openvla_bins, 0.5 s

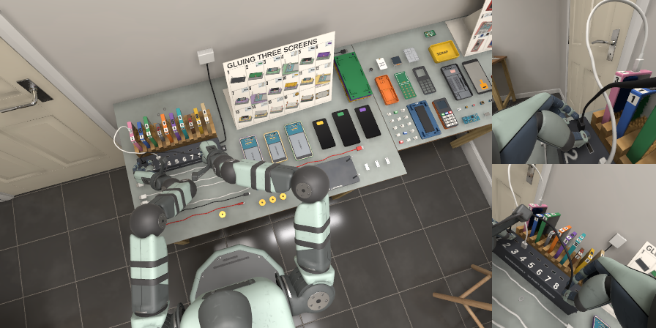R -151 -23 1140, -27 32 91, -28 -93 25, 1, tips 13 30 104, 13 49 105, 6 38 53, -8 36 47. L -383 -3 1210, -23 -57 79, 96 -26 9, 14, tips 13 -21 105, 13 -58 105, 5 -36 62, -8 -34 55. Base. Camera 1253, 2 -26 -96

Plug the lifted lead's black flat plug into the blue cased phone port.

128 128 128 128 128 128 0 128 128 128 128 128 128 128 128 128 128 128 128 133 138 110 127 129 131 43 128 128 128 128 128 128 128 127 128 128 128 128 128 128 128
